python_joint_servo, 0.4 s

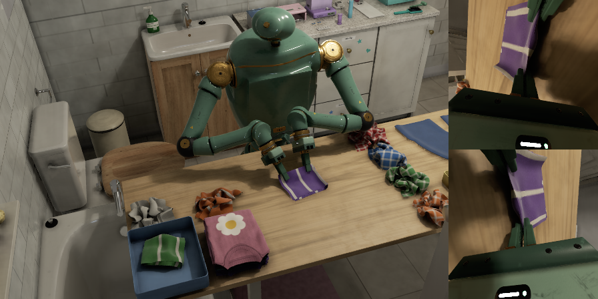R joints 51 41 -67 134 46 -93 3, 464 -89 27, 62 30 -73, 73 13 67, 4. L joints 59 17 -82 125 56 -133 51, 445 12 27, 68 -6 -73, -73 -13 -67, 3. Torso joints 239. Base. Camera 1736 -584 1243, -77 16 -62, 26 96 -7
right.servo_j([0.883, 0.714, -1.161, 2.334, 0.805, -1.623, 0.047])
right.gripper.move(0.004)
left.servo_j([1.032, 0.296, -1.427, 2.182, 0.970, -2.319, 0.884])
left.gripper.move(0.003)
torso.move(0.239)
base.move(0.000, 0.000, 0.000)

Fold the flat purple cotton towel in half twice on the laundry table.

right.servo_j([0.854, 0.738, -1.173, 2.355, 0.731, -1.574, 0.028])
right.gripper.move(0.005)
left.servo_j([1.004, 0.279, -1.450, 2.185, 0.932, -2.368, 0.921])
left.gripper.move(0.004)
